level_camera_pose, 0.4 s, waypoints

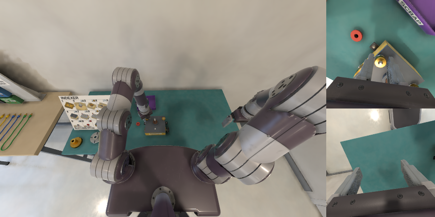R 391 557 255, 0 100 0, -100 0 0, 94. L -131 782 407, -1 100 1, 83 0 56, 33. Base. Head 0 57. Camera 862, 0 84 54, 100 0 0
R598639314500600500400500500094 L467696352499600501583500556033 B500500500 E500500

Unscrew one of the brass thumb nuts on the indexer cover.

L467696352500600501595500530022 B500499500 E500499
